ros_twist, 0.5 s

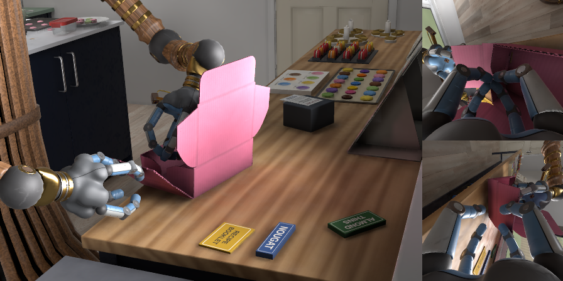R 558 -285 868, 23 91 -35, 74 6 67, 50, tips 0 -35 179, 35 0 179, -1 34 179, -35 0 179. L 586 -147 887, -16 -65 -74, -56 68 -47, 12, tips 0 15 170, 14 0 166, 1 -17 167, -7 -1 165. Base. Camera 1238 -1339 1411, -38 86 -34, 92 39 -5

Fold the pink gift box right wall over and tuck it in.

right_twist: {linear: {x: 0.000, y: 0.000, z: 0.000}, angular: {x: 0.00, y: 0.00, z: 0.00}}
right_gripper: {position: 0.050}
right_thumb: {thumb_x: 0.000, thumb_y: 0.000, thumb_z: 0.000}
right_index: {index_x: 0.000, index_y: 0.000, index_z: 0.000}
right_middle: {middle_x: 0.002, middle_y: -0.002, middle_z: -0.001}
right_ring: {ring_x: 0.000, ring_y: 0.000, ring_z: 0.000}
left_twist: {linear: {x: 0.024, y: 0.087, z: 0.019}, angular: {x: 0.31, y: -0.08, z: -0.03}}
left_gripper: {position: 0.050}
left_thumb: {thumb_x: 0.000, thumb_y: 0.000, thumb_z: 0.000}
left_index: {index_x: 0.000, index_y: 0.000, index_z: -0.001}
left_middle: {middle_x: -0.001, middle_y: 0.000, middle_z: 0.000}
left_ring: {ring_x: 0.000, ring_y: 0.000, ring_z: 0.000}
cmd_vel: {linear: {x: 0.000, y: 0.000}, angular: {z: 0.000}}
